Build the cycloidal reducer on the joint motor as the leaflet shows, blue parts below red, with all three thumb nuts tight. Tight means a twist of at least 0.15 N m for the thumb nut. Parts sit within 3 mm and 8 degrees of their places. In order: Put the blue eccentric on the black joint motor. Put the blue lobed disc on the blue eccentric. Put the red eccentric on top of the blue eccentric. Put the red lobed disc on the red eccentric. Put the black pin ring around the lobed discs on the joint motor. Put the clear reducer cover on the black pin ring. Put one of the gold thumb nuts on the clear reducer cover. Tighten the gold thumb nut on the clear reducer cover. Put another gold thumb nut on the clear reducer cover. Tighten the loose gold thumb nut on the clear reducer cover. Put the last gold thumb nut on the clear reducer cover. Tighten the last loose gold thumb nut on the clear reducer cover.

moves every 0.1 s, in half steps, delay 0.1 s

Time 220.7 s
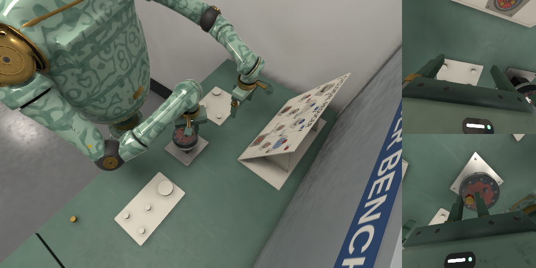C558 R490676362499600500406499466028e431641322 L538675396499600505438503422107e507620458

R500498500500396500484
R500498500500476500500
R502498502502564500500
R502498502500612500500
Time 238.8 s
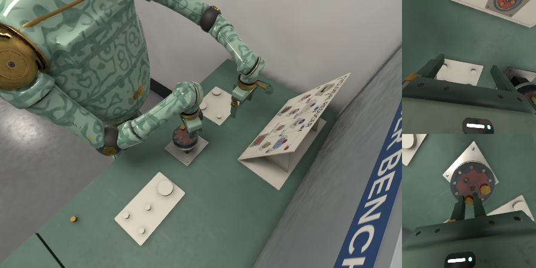C558 R488677359499600501468499595019e425648337 L538675396499600505438503421107e507620458

R504498500500610498500e495502520
R504498500498610498500e497500508
R504498500498608498500e500500504
R504498500498610498500e502500502
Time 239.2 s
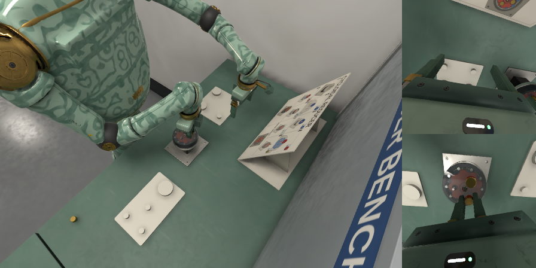C558 R487677359500600501545499589019e423649342 L538675396499600505438503422107e507620458

R504498500498610498500e502500500
R504498498498610500500e502500502
R502498498500610500500e500500502
R502498498500610500500e500500500
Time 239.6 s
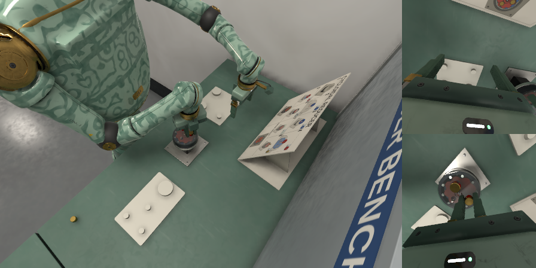C558 R486677360500600500595500531019e423649343 L538675396499600505438503421107e507620458

R502498498500610500500e500500500
R502498498498608500500e500500500
R500498498498610500500e500500500
R500500500500496500500e500500500
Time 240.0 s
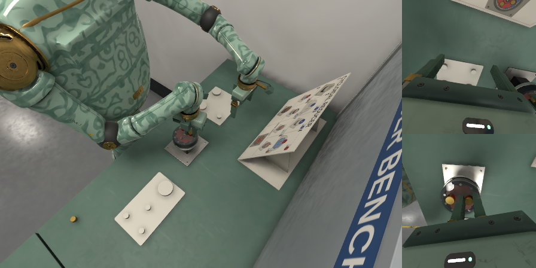C558 R486677362500600499589500454019e423649343 L539675396499600505438503421107e507620458

hold
hold
hold
hold
R500500500500538500500e500500500
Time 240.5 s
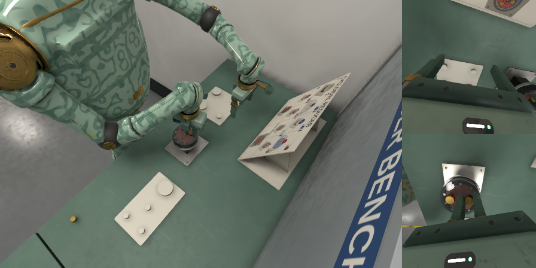C558 R486677361500600500593500464019e423649343 L538675396499600505438503422107e507620458

R500500500500576500500e498500502
R500500502500592500500e498500504
R498500500500590500500e498500504
R498500500500580500500e500502500
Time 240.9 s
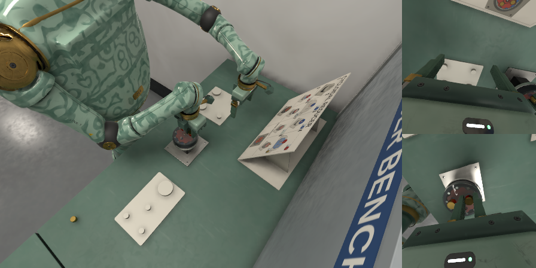C558 R486677362500600499570499429019e423649343 L539675396499600505438503421107e507620458

R498500502500568500515e502500498
R500500502500554500508e502500498
R498500502502536500500
R498498500502484500500e505498482
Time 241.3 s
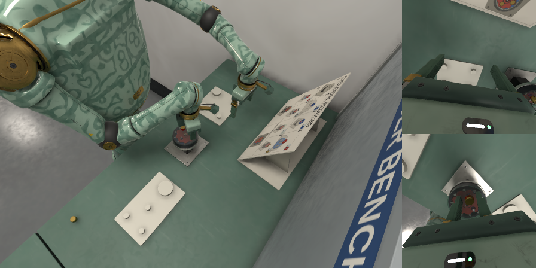C558 R487677363500600499527499404033e423649343 L539675396499600505438503422107e507620458

R500498500500432500500
R500500498500404500500
R500500500500398500500e515488455
R500498500500396500500
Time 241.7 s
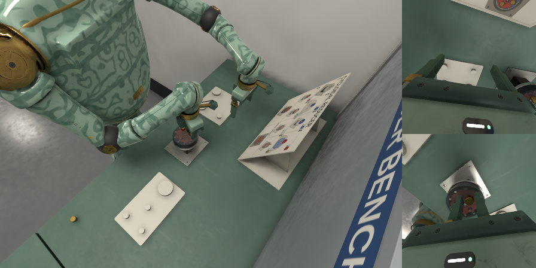C558 R486677363500600500559500419027e425648338 L539675396499600505438503422107e507620458

R500498500500398500500
R498498500502398500500
R498498500502398500500e513486461
R500498500500398500500
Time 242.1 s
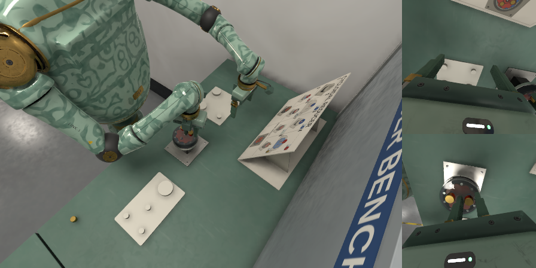C558 R486677361500600500598500481027e427645330 L539675396499600505438503422107e507620458

R500500500500400498500
R500500500502398500500e507490478
R498498500502412500500e503496490
R498498500500486500500
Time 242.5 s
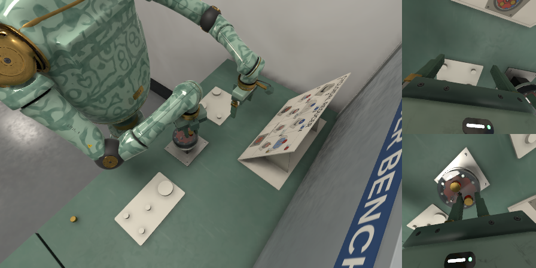C558 R486677360500600500580500560027e430642323 L539675396499600505438503422107e507620458

R498500500500566500503
R500500502500606500500
R498500502500614500472
R498500500498616500500e485514541
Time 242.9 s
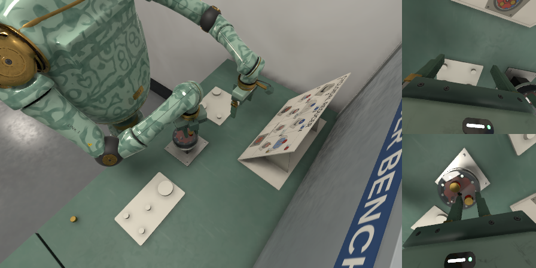C558 R486677360500600500595500530030e428645328 L539675396499600505438503422107e507620458

R500500500498614500500
R500500500500614500511
R500500502500614500490e489510545
R498500500500614502490
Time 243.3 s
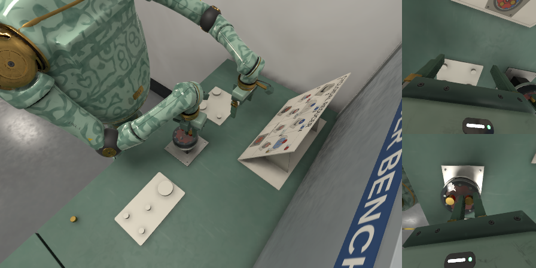C558 R486677362500600500586500449021e424648337 L539675396499600505438503422107e507620458

R500498500500614502510e497502522
R498498502498614500500e500500506
R500498500498614500470e502498498
R500500500500614500500e500500498
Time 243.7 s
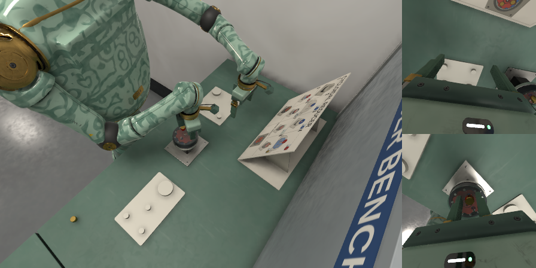C558 R487677363500600500521500402031e423649343 L539675396499600505438503422107e507620458

R500500498500610500497e502500498
R498500500500590500500e502500498
R498498500500564500500e500500498
R500498500500534500500
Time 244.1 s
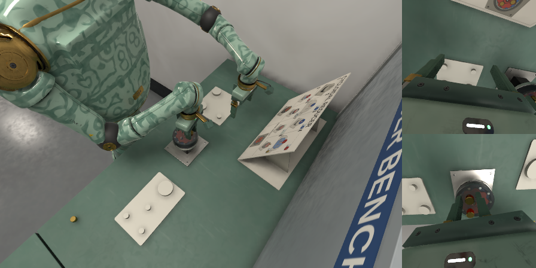C558 R488677363499600500443499418028e423649342 L539675396499600505438503422107e507620458

R500498500500512500500
R500500502
hold
hold
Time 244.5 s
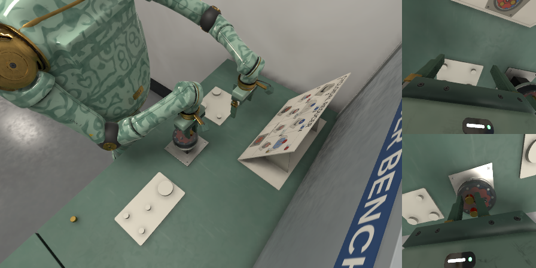C558 R489677363499600500435499424028e423649343 L539675396499600505438503422107e507620458

hold
hold
R500494500500496500500e505496478
R500478500500472500500e529482428
R500460498502446500500e545466399
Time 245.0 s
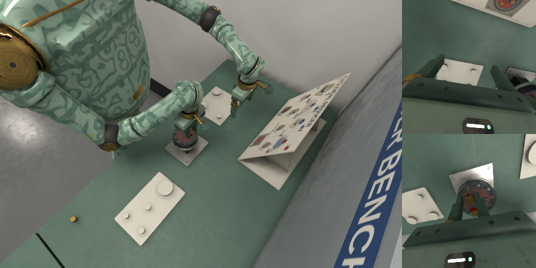C558 R489676363499600500437499422028e424648341 L539675396499600505438503421107e507620458

R494448494502434500500e549454397
R487446489502432500504e540450410
R460466473500430502500
R435490458500430502500
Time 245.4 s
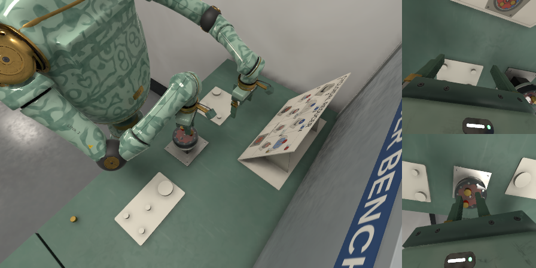C558 R486666362500600499479499402032e433640321 L539675396499600505438503422107e507620458

R417510445502430502500
R412520438502430502500
R412524436500430500500
R414524436500432500500
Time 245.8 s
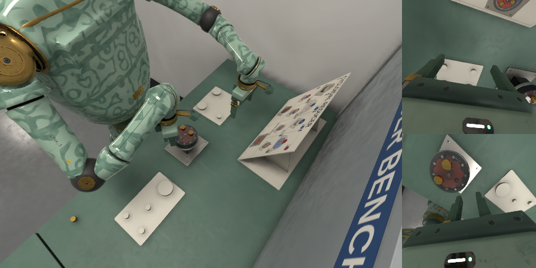C558 R468668350500600500529500404032e420640306 L538675396499600505438503422107e507620458

R416522437500432502500
R416522439500430502504e390496467
R416522441500418500500e379500486
R413522442498408500500e372498502
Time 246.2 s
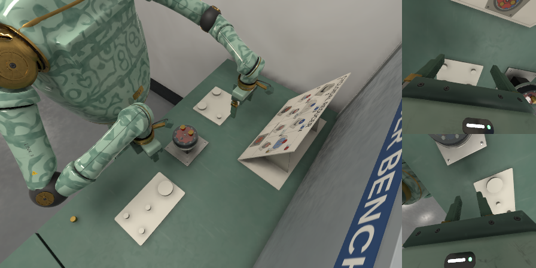C558 R450673336500600500572500431036e398640296 L539675396499600505438503422107e507620458

R414522440498402500500e369490510
R414522436498398500500e366482522
R414522434498398500500e369482542
R414522434498398500500e375488570
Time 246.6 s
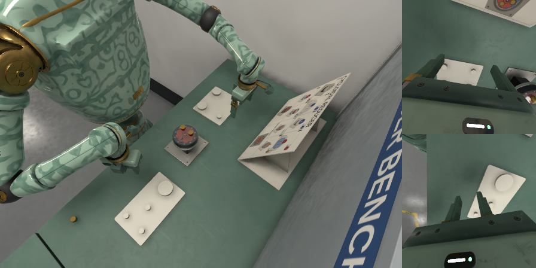C558 R432678322501600501600499496036e370638298 L539675396499600505438503422107e507620458

R412524436498396500500e388494597
R412522438496396500504e406498616
R412522440496400500500e434502622
R414520440496402502500e460506622
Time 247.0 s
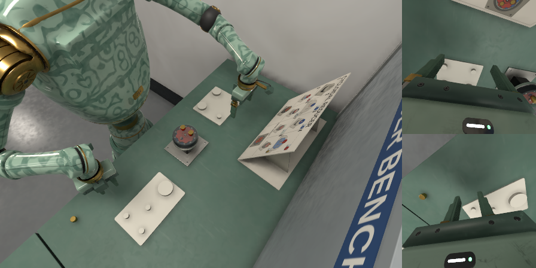C558 R415682308502600501576498565040e347636317 L538675396499600505438503421107e507620458

R414522440498404502500e487512615
R414524440498402502500e507518605
R413526442498404502500e523522586
R417526445498406502500e530522562
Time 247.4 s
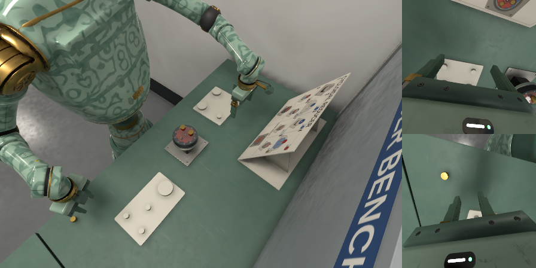C558 R399687295501600501515498599040e343638340 L538675396499600505438503422107e507620458

R435528456498426502500e532522540
R454532469498450502500e530518526
R475524484500474502500e521512515
Re510506507
